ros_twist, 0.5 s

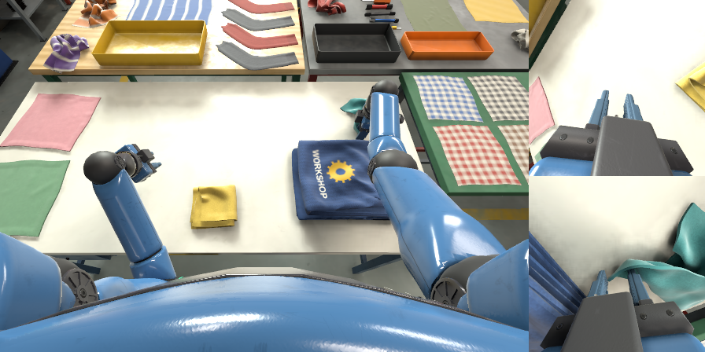R 686 -376 817, 10 -5 -99, 97 -23 11, 38. L 488 348 929, 59 1 -81, -66 -58 -48, 29. Base. Head 0 62. Camera 95 0 1562, 47 0 -88, 0 -100 0

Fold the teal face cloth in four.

right_twist: {linear: {x: 0.000, y: 0.000, z: -0.005}, angular: {x: 0.00, y: 0.00, z: 0.00}}
right_gripper: {position: 0.019}
left_twist: {linear: {x: 0.000, y: 0.000, z: 0.000}, angular: {x: 0.00, y: 0.00, z: 0.00}}
left_gripper: {position: 0.029}
cmd_vel: {linear: {x: 0.000, y: 0.000}, angular: {z: 0.000}}
head: {pan: 0.00, tilt: 0.00}
